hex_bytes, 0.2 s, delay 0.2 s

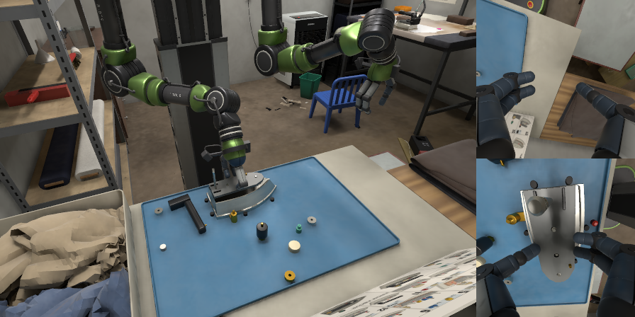R -31 547 626, -1 100 0, -35 0 94, 45, tips 0 -30 129, 12 32 131, -12 32 131. L 387 401 784, 0 100 0, 84 0 54, 60, tips 0 39 137, 12 -38 138, -12 -38 138. Base. Camera 1419, -2 59 81, 100 4 0

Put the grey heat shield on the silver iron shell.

8027F180C800800800C31800800800800800800800800800800800800800800800870800800800800800800800800800800800800
